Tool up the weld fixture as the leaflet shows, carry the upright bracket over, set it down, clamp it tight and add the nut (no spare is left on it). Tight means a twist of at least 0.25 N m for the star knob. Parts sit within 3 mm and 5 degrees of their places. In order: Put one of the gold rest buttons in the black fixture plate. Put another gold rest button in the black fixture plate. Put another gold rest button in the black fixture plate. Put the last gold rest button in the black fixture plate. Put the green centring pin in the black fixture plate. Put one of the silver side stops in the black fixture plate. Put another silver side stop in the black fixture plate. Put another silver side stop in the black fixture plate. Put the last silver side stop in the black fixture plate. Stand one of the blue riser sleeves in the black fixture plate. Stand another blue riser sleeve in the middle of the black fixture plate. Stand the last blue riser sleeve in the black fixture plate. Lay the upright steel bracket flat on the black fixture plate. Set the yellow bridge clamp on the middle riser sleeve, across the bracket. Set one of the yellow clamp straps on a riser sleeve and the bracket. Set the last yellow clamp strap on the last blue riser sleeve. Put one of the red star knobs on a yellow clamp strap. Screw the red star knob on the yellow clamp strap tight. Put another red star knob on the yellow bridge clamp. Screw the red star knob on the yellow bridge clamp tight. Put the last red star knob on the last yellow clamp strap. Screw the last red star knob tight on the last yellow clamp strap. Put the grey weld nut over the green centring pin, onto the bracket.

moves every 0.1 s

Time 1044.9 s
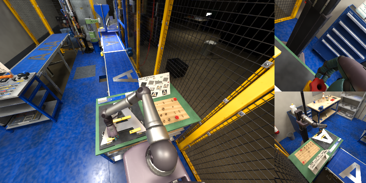C546 R448714321500600501535501406033t514523624i525571625m506571625r490542556l478541552e506615356

R502499499499574501500
R501499499499575501500e566489502
R501499499499575501500
R501499499500574501500
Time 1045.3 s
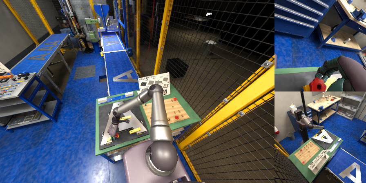C546 R448714321501600501464501407033t514523624i525571625m506571625r490543556l478542551e525611357

R501499499500571501500
R500499498499569501500
R500499498499567501500
R500499498499567502500t507539484i496481494m500482493e419439476
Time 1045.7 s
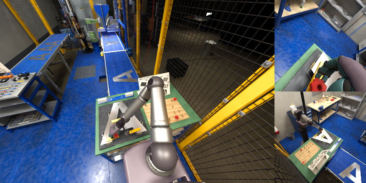C546 R447714321501600499405501468033t513523624i525570625m506571625r490543556l478542551e522593354

R499498500500569502500e413458473
R500498501502572501500i497483495e419481475
R501498502502574499500
R501499502503574499500
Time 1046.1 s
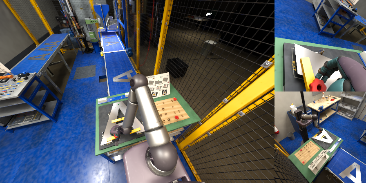C546 R447714321499600498411500546033t514522624i523570625m506570624r490543556l478542551e497584347

R502499501502574498500e446519485
R502499501502574499500
R502499500502574499500
R502499500501574499500
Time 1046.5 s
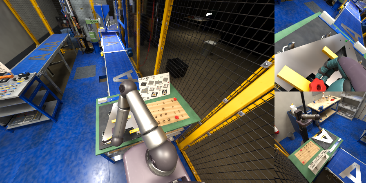C546 R447714322499600499474500597033t515522624i523570625m506570624r490543556l478542551e482590343

R502498500501575499500e480530497
R502498499501575499500
R502498499500575499500
R502498499500574499500e502529508
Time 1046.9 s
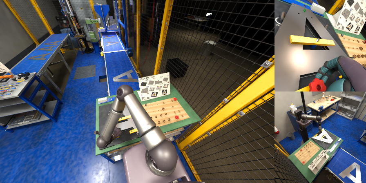C546 R448714322499600500554500584033t516522624i523570625m506570624r490543556l478542551e477599343

R502498499500574499500
R502498499500574499500
R502498499500575500500
R502498500500575500500
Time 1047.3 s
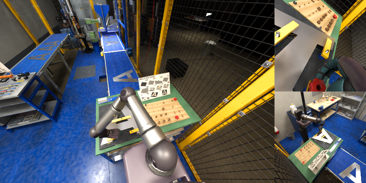C546 R448714322499600501596500527033t516522624i523571625m506570624r490543556l478542551e481607347

R502498500500575500500e535521519
R501498500499575500500m499484494
R501498500499575500500
R502498500499575500500
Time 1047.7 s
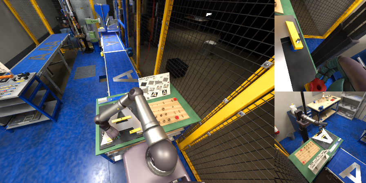C546 R448714321500600501579501438033t516522624i523571625m505570625r490543556l478542551e493614352

R502498499499574500500
R501498499499575500500
R501498499499575500500
R501498500499566501500t502525493i499489497m501490497
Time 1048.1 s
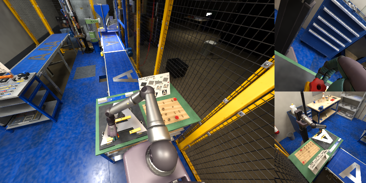C546 R448714321500600501508501400033t516523624i523571625m505570625r490543556l478542551e512615357

R501498500499545501500t500504500i500498500m500498500
Rt500498500i500501500m500501500
R501498500t501496500i499503500m499503500
Rt501492500i499507500m500507500r500499501l500499501
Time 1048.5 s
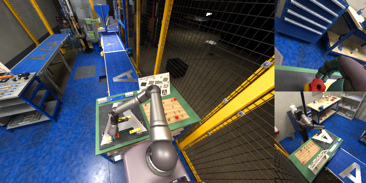C546 R448714321500600500479500402040t516519624i523574625m505574625r490543556l478542551e522613358

R501499500500501500500t500493500i500508500m501508500r500499502l500500503
R501499499t499497500i501504500m501503500r500498506l500499504
Rt499501500i501499500r500499504l501498506
R501499499500492500500r500499507
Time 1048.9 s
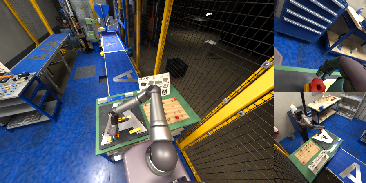C546 R448714321500600500479500402049t515515624i524579625m506578625r490541561l478540556e522613358

R501500499500470500500r500499505l500500502
R501500499500449500500m501500500r500499503l500500502
R500500499500434500500r500500502
R500499499500429499500r500500501
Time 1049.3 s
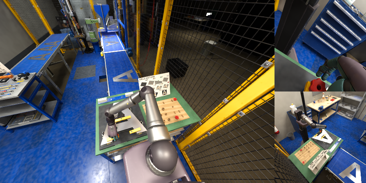C546 R448714321499600500533500406048t515515625i524578625m507578625r490540566l478540559e512615357

R501499499500427499500l501499501
R501498499501426499500
R501498500501426499500
R501498500501426499500
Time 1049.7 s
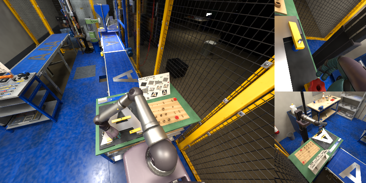C546 R448714321499600500592501460048t515515625i524578625m507578625r490540566l479539560e492613352

R501499500500426499500
R501499500501425499500e468484483
R501499499501425499500
R501499499501426499500
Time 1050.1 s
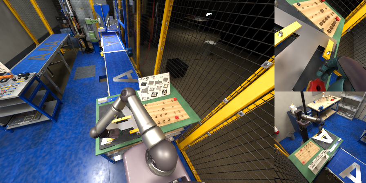C546 R448714322499600500591501541048t515515625i524578625m507578625r490540566l479539560e481608347

R501499499501426499500
R501498499501426500500
R501498499501426500500e499471493
R501498498500426500500
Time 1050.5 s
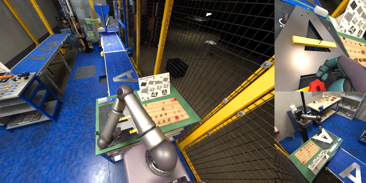C546 R448714322500600500530500595048t515515625i524578625m507578625r490540566l479539560e477599343

R502499498500426500500
R502499498500426500500e520471501
R502499498500427500500
R502499497500427500500
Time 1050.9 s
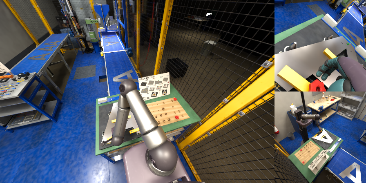C546 R447714322500600500450500587048t515515625i524578625m507578625r490540566l479539560e482590343

R503499497500426500500e544476511
R504499497500426500500
R505499498500426500500t500501500
R506499499500427500500
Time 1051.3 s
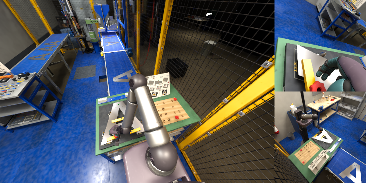C546 R446714321499600500402500521048t515515625i524578625m507578625r490540566l479539560e496583346

R506500500500431500500
R507501504501435499500e597551529
R507501507502436499500t499501500e585566524
R505499508501434500500e558569517
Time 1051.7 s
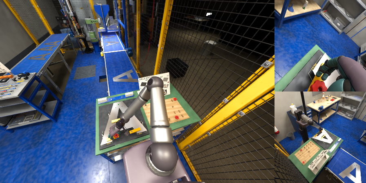C546 R447714320501600501414502448047t515516625i524578625m507578625r490540566l479539560e522593354

R502497505499431501500
R500497502498428501500
R500497501498427500500
R500498500499427500500
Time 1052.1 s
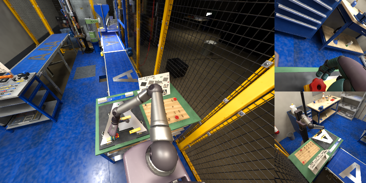C546 R448714321500600502479502402047t515516625i524578625m507578625r490540566l479539560e524610357

R500498500499427499500
R500498499499427499500
R500498499499426498500e433505488
R500498499500428498500t500503500i500498500m500497500
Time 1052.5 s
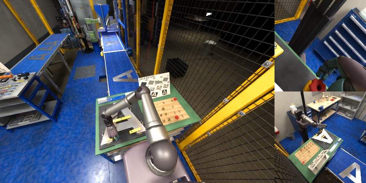C546 R448714321499600500558501418047t515516625i524577625m507578625r490540566l479539560e504614356

R500499499500445498500t500506499i499497499
R501500500500468499500t500502500i500498500
R501500500500486499500
hold
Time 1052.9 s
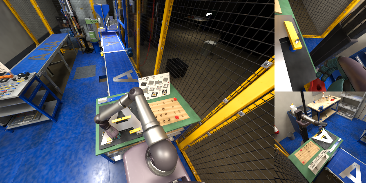C546 R448714322500600500584500445042t515519624i524575625m507575625r490540566l479539560e493613353

R501500499
Rt500503500i500496500m500497500
Rt500505500i500495500m500495500
Rt500505500i500495500m500495500
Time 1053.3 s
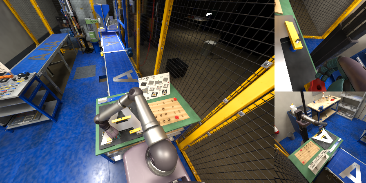C546 R448714321500600500584500446038t515520625i524572625m507573625r490540566l479539560e492613352

Rt500500499i500495500m499500500
Rt501513497i499494499m499494498r500500499l500500499
Rt502529491i498487496m499487495r500500497l500500498
Rt503536488i498484495m500484494l501500497
Rt503530491i498486496m500487495r500500497
Rt503530490i498485496m500486495r500500497l501501497
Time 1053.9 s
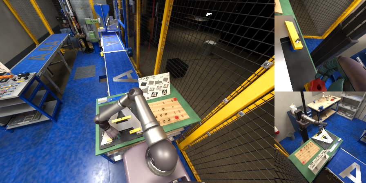C546 R448714321500600500584500446033t515522624i524570625m506571625r490540563l479539557e492613352

Rt503533489i497484496m500484495r500500497
Rr500500497l500500498
Rt503534488i497483495m500484494r500500497l500500498
Rt503535487l500500498
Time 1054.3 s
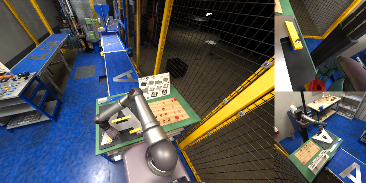C546 R448714321500600500584500446033t515522624i524570625m506571625r490540559l479540553e492613352

R501499499500509500500t503536487i498482495m500483494r500501498l500501498
R501499499500530500500t504537486i498482494m500483493
R502499499500551501500t504539485i497481494m500481493r499501499l500501499e540505512
R502499499500564501500r499501499l500501499
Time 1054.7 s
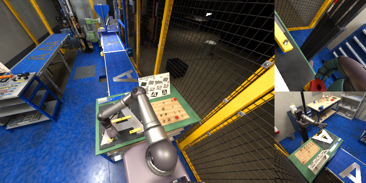C546 R448714321500600501561501420033t514522624i524570625m506571625r490541557l479541552e498613354

R501499500500570501500t505540484i497481494e565505513
R501499500500572500500r500501499l500501499
R501499500499573500500t506539485r500501499
R501499500499573501500
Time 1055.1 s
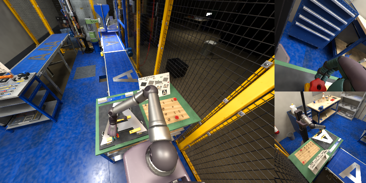C546 R448714321501600501485501401033t514523624i525569625m507571625r490542556l478542551e518614358

R501499500500572501500t506537486i497482494m499482493r500501499
R501499500500571501500
R501499499500570501500t505536487i497483495m499483494
R501499498500570501500
